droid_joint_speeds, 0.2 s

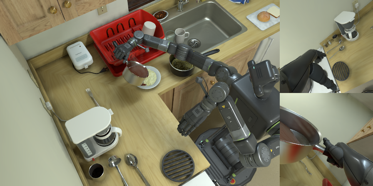R joints 39 73 -2 41 141 -67 -93, 500 -692 166, 81 13 -57, 49 38 78, 0, tips 64 96 80, 22 30 65, 5 34 68, -11 35 64, -28 39 63. L joints 124 4 -62 77 76 -115 68, 435 -41 375, 0 0 -100, -100 0 0, 96, tips 15 12 123, 21 -106 124, 4 -106 125, -13 -107 122, -28 -104 102. Torso joints 259. Camera 840 324 1485, -22 -48 -85, -86 50 -6

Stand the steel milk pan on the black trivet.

[0.00, 0.00, 0.00, 0.00, 0.00, 0.00, 0.00, 1.00, 0.000, 0.000, 0.000, 0.000, 0.000, 0.000, 0.000, 0.000, 0.000, 0.000, 0.000, 0.000, 0.000, 0.000, 0.000, 0.00, 0.00, 0.00, 0.00, 0.00, 0.00, 0.00, 0.00, 0.000, 0.000, 0.000, 0.000, 0.000, 0.000, 0.000, 0.000, 0.000, 0.000, 0.000, 0.000, 0.000, 0.000, 0.000, 0.000]
